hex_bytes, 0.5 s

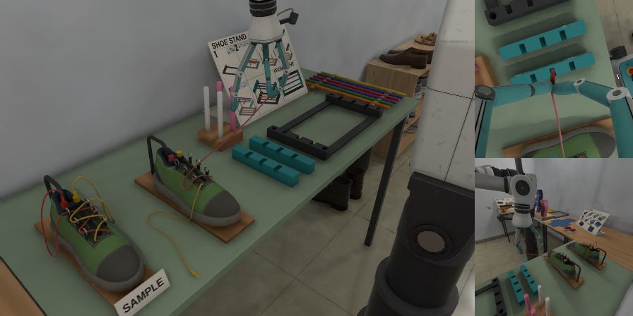R 85 383 892, 13 99 8, 1 8 -100, 67, tips 0 -8 200, 3 2 198, -93 53 195. Camera 1419, 0 54 84, 100 -1 0

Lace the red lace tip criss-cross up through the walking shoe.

85370D62981C8327A8A0A800800800800800800800800800
